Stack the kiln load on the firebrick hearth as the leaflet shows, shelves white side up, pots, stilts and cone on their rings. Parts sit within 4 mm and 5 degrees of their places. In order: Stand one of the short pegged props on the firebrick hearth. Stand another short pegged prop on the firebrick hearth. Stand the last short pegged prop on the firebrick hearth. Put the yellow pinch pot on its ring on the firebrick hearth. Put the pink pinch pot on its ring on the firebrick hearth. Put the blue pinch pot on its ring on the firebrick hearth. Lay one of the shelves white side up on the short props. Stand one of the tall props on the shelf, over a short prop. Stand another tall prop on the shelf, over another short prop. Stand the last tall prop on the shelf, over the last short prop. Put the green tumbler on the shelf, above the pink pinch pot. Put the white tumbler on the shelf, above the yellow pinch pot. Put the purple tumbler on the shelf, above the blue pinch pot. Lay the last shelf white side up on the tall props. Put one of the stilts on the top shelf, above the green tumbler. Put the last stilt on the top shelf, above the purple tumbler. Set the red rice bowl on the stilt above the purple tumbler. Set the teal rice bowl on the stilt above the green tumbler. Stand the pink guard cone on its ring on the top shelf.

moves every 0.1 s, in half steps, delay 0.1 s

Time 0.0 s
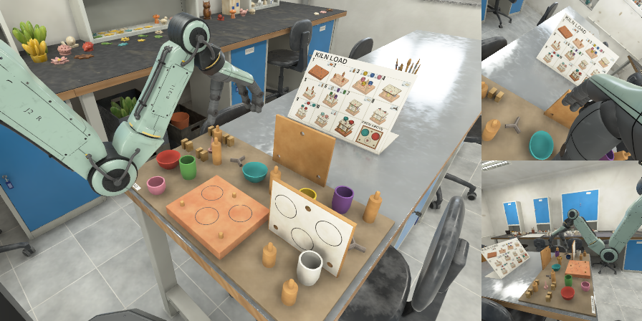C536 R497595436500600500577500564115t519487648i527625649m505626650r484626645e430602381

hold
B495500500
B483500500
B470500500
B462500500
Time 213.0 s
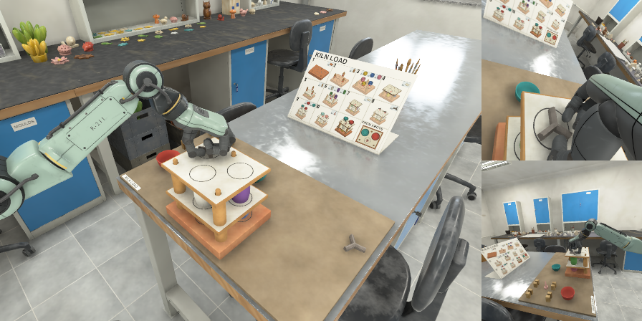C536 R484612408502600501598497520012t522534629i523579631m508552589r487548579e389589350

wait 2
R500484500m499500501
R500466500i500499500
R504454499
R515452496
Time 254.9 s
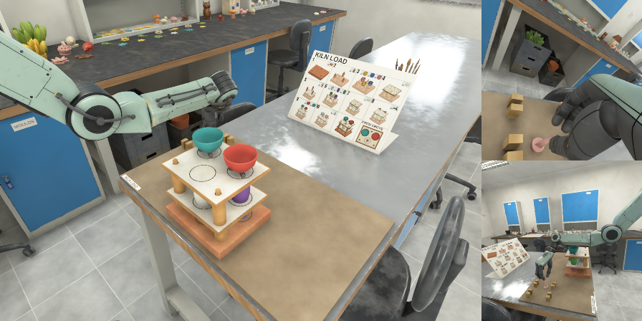C536 R478634475498600508477491597015t519539649i531573650m508573650r486548580e427568385

R500526500500498500500
R500540500
R498550501
R498548501t500504500i500497500m500497500
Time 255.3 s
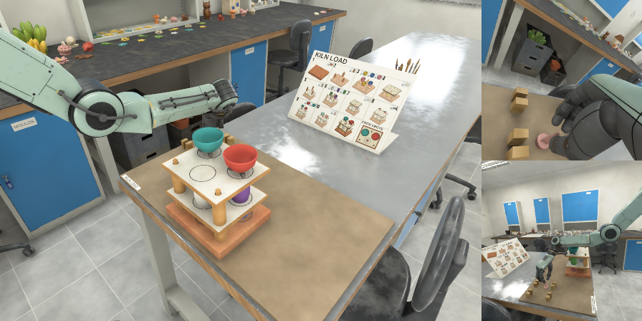C536 R477641474498600508476492597015t519539649i531573650m508573650r486548580e428567386

R499542498500498500500t500506500i500496500m500495500
R499528498i500495500
Rt500505500i500495500m500495500
R500502500t500505500i500495500m500495500
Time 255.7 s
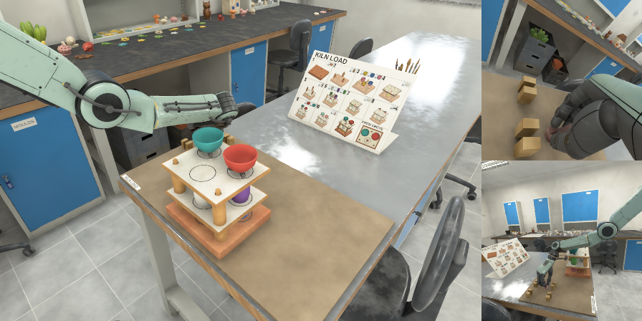C536 R477649474497600508475492596005t519545649i531569650m508569650r486548580e431563389

Rt500505500i500495500m500495500
Rt500503500m500498500
Rt500504498i499498499m500499499r500500499
Rt501505498m500499499r500500496
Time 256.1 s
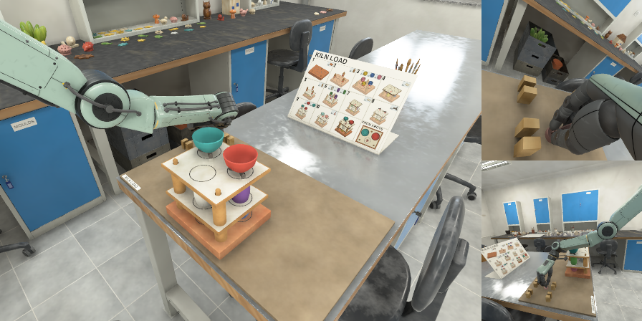C536 R477649474498600508475491596000t519548649i531564650m508565650r486548580e431563389

Rt501506498i499497499m500496499
Rr500500496
R500490500r500500497
R500472500r500501497
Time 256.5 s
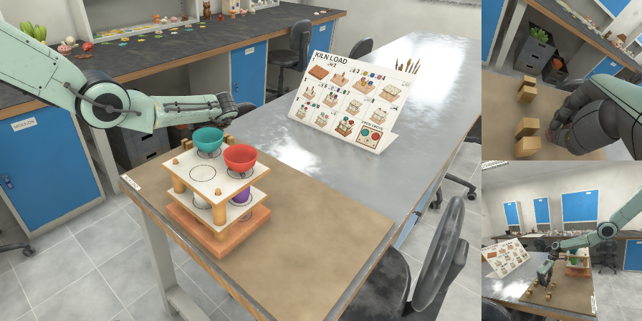C536 R477648475497600508475491596000t520549649i531564650m509563650r486548575e431564388

R500448500r500501497
R499426498
R500410494
R501400489500500500500
